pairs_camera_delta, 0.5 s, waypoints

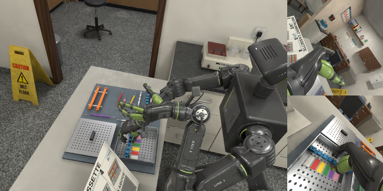R -71 223 1087, 1 73 68, -99 -7 10, 27, tips 15 26 124, 24 67 125, 6 67 126, -10 40 65, -22 39 59. L -31 -2 733, -73 -54 42, 68 -53 50, 96, tips 15 12 123, 21 -106 124, 4 -106 125, -13 -107 122, -28 -104 102. Base. Camera 1839, 9 -72 -69

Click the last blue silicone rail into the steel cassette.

R: position x=+13 y=-59 z=-9 grip=-1 thumb thumb_x=+0 thumb_y=+0 thumb_z=+0 index index_x=+0 index_y=+0 index_z=+0 middle middle_x=+0 middle_y=+0 middle_z=+0 ring ring_x=+0 ring_y=+0 ring_z=+1 little little_x=+1 little_y=+0 little_z=-1 | L: position x=+0 y=+0 z=+0 rotation rx=-0.1 ry=+0.0 rz=+0.0 | base forward=+0 left=+0 turn_left=+0.0
